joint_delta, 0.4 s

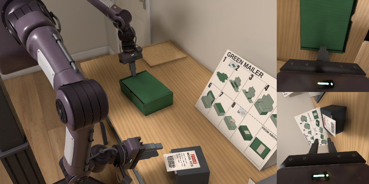R joints 16 78 -114 100 82 -13 -7, 310 -435 142, 94 -7 -33, -30 23 -92, 30. L joints 84 20 -126 73 -43 10 -121, 520 105 88, 1 -17 -98, -100 -3 0, 0. Torso joints 929. Base. Camera -25 -983 860, 37 72 -59, 86 -50 -6

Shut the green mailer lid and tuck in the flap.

R240487760444518584455500 L514538528545484490492500 T499 B500500500
